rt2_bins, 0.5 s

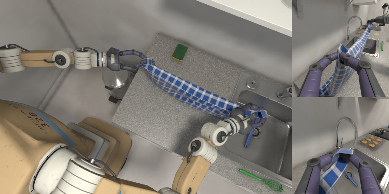R 482 -725 1238, 73 -65 -23, -67 -75 -1, 0, tips 0 -8 146, 0 5 145. L 480 -223 1234, 50 -85 -19, -86 -50 0, 0, tips 0 5 146, 0 -11 148. Camera 142 -389 1956, 27 12 -96, 43 -90 1

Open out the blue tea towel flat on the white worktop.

0 128 128 128 128 128 128 255 128 128 128 128 128 128 128 128 128 128 128 128 255 128 128 128 128 128 128
